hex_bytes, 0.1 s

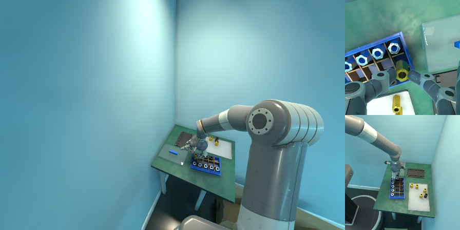R 169 729 482, -3 100 4, -78 -5 62, 18, tips 0 -22 175, 30 105 172, 0 19 177, -30 99 175. Base. Camera 1637, 0 62 79, 100 0 0

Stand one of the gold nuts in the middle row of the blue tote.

800800800800800800F9F800800800800800800800800800800800800800800800
